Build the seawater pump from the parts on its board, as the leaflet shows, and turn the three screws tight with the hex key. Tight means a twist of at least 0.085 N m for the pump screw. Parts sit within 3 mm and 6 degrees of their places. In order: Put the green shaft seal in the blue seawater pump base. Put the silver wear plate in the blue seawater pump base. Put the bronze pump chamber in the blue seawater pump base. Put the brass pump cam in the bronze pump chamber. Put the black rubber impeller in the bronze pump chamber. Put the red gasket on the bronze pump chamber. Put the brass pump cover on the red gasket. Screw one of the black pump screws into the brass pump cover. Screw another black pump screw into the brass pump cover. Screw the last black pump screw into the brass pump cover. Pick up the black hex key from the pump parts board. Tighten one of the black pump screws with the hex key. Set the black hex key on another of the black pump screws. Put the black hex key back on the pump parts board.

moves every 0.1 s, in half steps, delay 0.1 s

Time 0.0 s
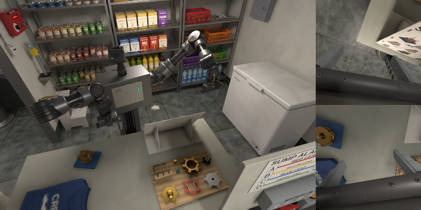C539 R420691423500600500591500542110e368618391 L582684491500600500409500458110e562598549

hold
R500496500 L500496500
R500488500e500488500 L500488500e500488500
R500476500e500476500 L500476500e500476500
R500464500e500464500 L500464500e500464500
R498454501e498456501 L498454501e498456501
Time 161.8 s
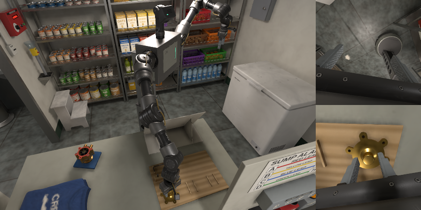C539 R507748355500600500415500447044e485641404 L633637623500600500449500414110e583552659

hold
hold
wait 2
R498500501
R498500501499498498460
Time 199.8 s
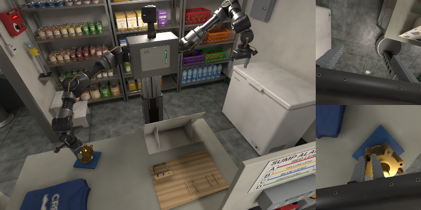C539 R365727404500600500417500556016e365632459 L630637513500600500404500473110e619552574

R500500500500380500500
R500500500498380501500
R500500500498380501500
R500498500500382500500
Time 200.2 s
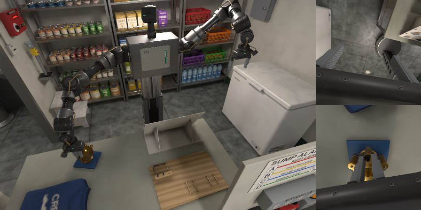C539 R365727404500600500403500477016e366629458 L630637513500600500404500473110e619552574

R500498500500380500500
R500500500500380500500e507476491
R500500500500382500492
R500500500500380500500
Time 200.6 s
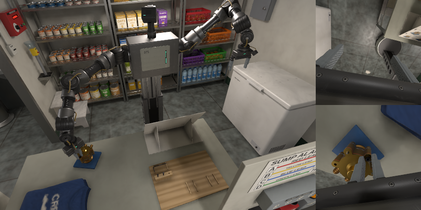C539 R365727404500600500451500413016e366625457 L630637513500600500404500473110e619552574

R500500500500388500500
R500500500500426500500
R500500500500470500500
hold
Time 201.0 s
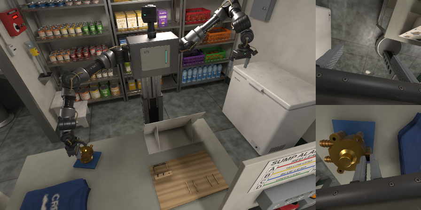C539 R365727404500600500522500402009e367621455 L630637513500600500404500473110e619552574

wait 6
R500502500
hold
hold
R500502500500544500500
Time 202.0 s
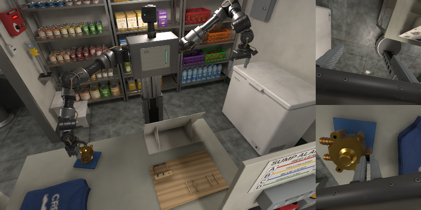C539 R365727404500600500522500403009e367621455 L630637513500600500404500473110e619552574

R500502500500592500500
R500502500500618500500
R500502500500620500500
R500502500500622500500
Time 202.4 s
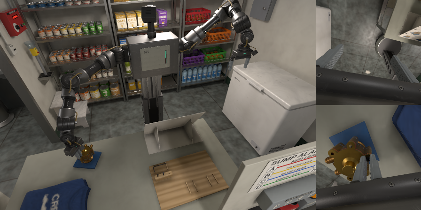C539 R365727404500600500455500411009e366625457 L630637513500600500404500473110e619552574

R500502500500622500500
R500502500500620500500
R500502500500620500500
R500502500500620500500
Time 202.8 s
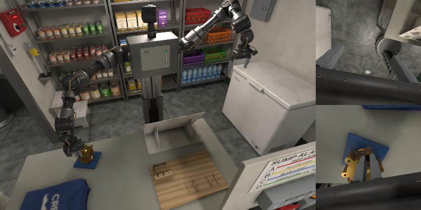C539 R365727404500600500407500464009e366627457 L630637513500600500404500473110e619552574

R500502500500620500500
R500502500498620501500
R500502500498620501500
R500502500500620500500
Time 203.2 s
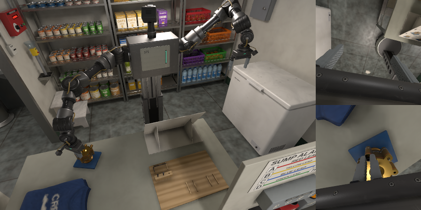C539 R365727404499600500415500553009e365632459 L630637513500600500404500473110e619552574

R500502500499622498500
R499500498500620500500
R499500498500620500500
R500500500500620500500
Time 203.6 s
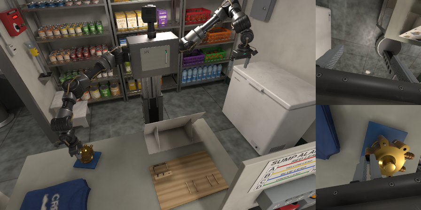C539 R365727404500600500482500598009e366635459 L630637513500600500404500473110e619552574

R500500500500620500500
R500500500500618500500e502508504
R500500500500620500500
R500500500498620501500
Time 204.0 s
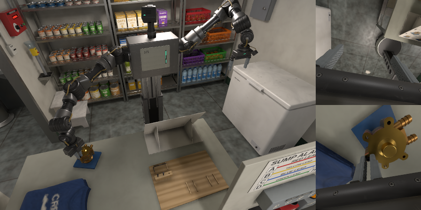C539 R365727404500600500552500585009e366637460 L630637513500600500404500473110e619552574

R500500500500618500500
R500500500499620498500
R500500500499620498500
R500500500500620500500
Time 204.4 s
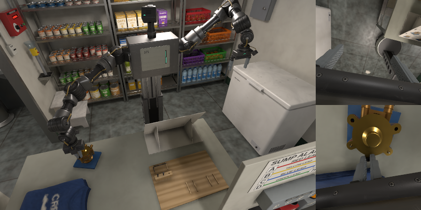C539 R365727404500600500600500510009e366640461 L630637513500600500404500473110e619552574

R500500500500620500500
R500500500500620500500
R500500500498612501507
R500502500500572500500
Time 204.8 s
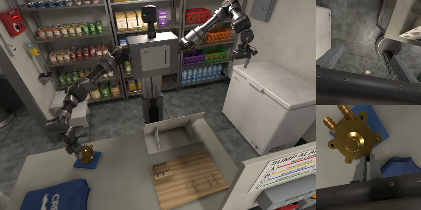C539 R365727404500600500581500441009e367642461 L630637513500600500404500473110e619552574

R500504500500522500500
R500504500500460500500
R500504500500412500500
R499504498500384500500e497484497
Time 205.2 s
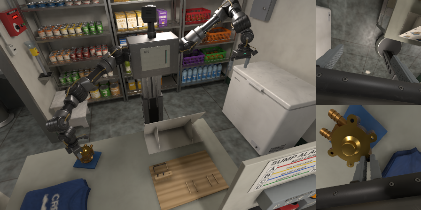C539 R365728404500600500584500445017e367643461 L630637513500600500404500473110e619552574

R497502499500376500500
R498500501500378500500
R501500502500378500500
R501500502500380500500
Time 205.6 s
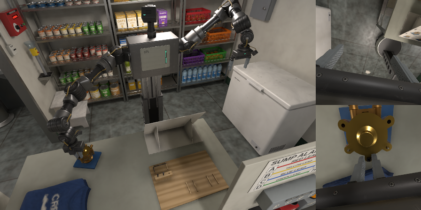C539 R365728404500600500599500516016e366640461 L630637513500600500404500473110e619552574

R498500501501380502500
R498500501501380502500
R500500500500380500500
R500500500502380499500
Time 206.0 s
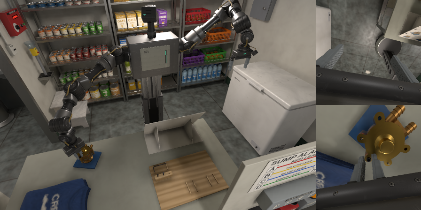C539 R365728404499600500555500584016e366638460 L630637513500600500404500473110e619552574

R500500500500380500500
R502500499500378500500
R500500500500380500500e497480497
R500500500500380500500
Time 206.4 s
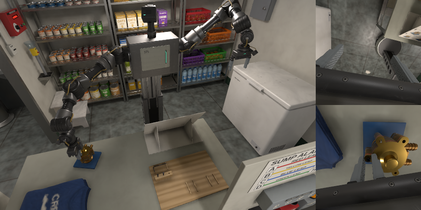C539 R365728404500600500466500594016e366634459 L630637513500600500404500473110e619552574

R500500500500380500500
R500500500500380500500
R499500498500380500500
R500500500500380500500
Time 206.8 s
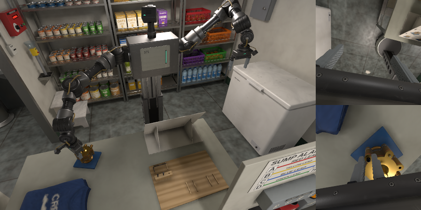C539 R365728404500600500407500538016e366631458 L630637513500600500404500473110e619552574

R500500500500380500500
R500500500500380500500
R501500502500380500500
R500500500500380500500
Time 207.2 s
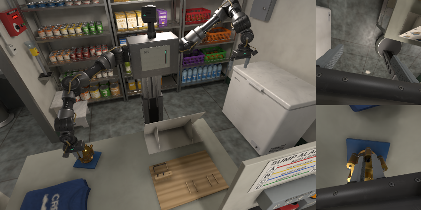C539 R365728404500600500409500458016e366628457 L630637513500600500404500473110e619552574

R498500501500380500500
R500500500500382500500e506478489
R500500500500380500492
R500500500501380502500
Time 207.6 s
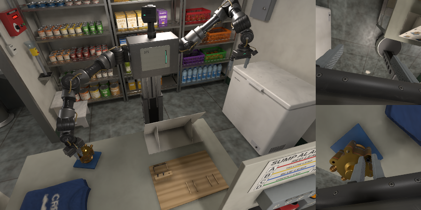C539 R365728404500600500461500408016e367625457 L630637513500600500404500473110e619552574

R498500501500388500500
R498500501500424500500
hold
hold
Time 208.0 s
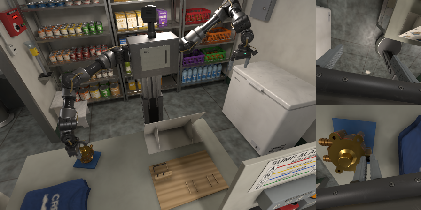C539 R365728404500600500524500403009e368622455 L630637513500600500404500473110e619552574

R499500498500500500497
hold
hold
hold
R499500498500548500500
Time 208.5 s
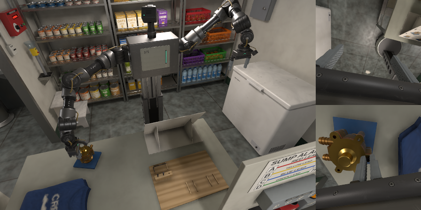C539 R365728404500600500524500403009e368622455 L630637513500600500404500473110e619552574

R499500498500594500500
R497500499498618501500
R497500499498620501500
R499500498500622500500
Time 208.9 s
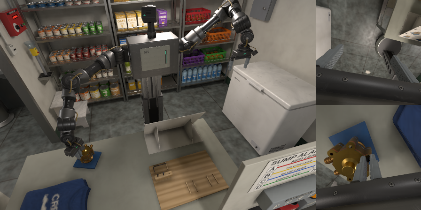C539 R365728404500600500455500411009e367625457 L630637513500600500404500473110e619552574

R499500498500622500500
R500500500500622500500
R500500500498622501500
R500500500498620501500
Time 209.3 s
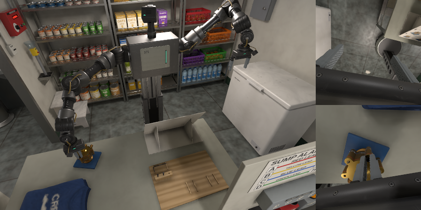C539 R365728404500600500404500473009e366629458 L630637513500600500404500473110e619552574

R500500500498620501500
R500500500500620500500
R499500498500620500500
R499500498500620500500
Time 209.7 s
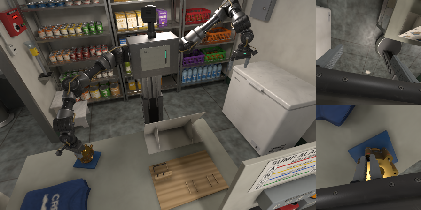C539 R365728404500600500415500553009e366632458 L630637513500600500404500473110e619552574

R499500498498622501500
R499500498498620501500
R499500498500620500500
R499500498500618500500e503508503
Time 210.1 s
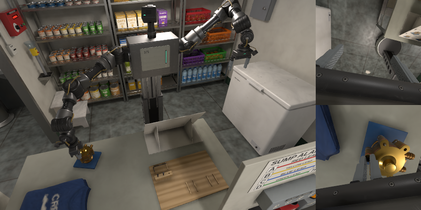C539 R365728404500600500482500598009e366636459 L630637513500600500404500473110e619552574

R499500498498620501500
R499500498498620501500
R499500498500620500500
R499500498500622500500
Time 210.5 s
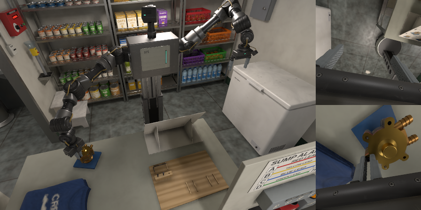C539 R365728404500600500552500586009e366637460 L630637513500600500404500473110e619552574

R499500498498620501500
R499500498498620501500
R499500498498620501500
R499500498497622499500
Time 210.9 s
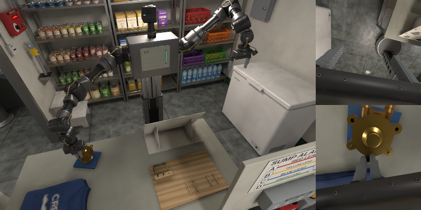C539 R365728404499600500600501509009e367641460 L630637513500600500404500473110e619552574

R499500498497620499500
R499500498500620500500
R499500498500612500507
R499498498498574501500
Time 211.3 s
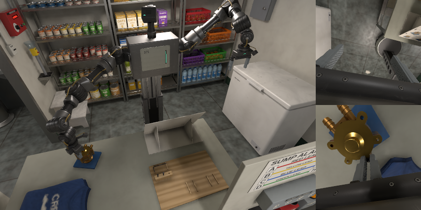C539 R365728404500600501580501441009e367643461 L630637513500600500404500473110e619552574

R499498498498522501500
R500498500500460500500
R500500500500412500500e495484498
R500500500500384500500
